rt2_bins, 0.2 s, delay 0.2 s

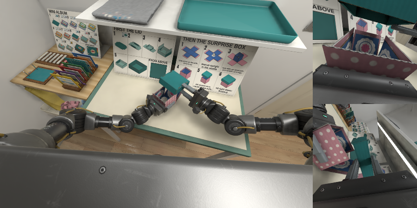R 515 -114 156, 68 73 0, 10 -9 99, 35. L 523 -34 47, 72 -67 -17, -68 -73 0, 100. Base. Head 3 59. Camera 119 4 635, 52 3 -85, 6 -100 0

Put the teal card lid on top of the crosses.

0 129 127 116 134 132 127 196 128 128 128 128 128 128 28 128 128 128 128 128
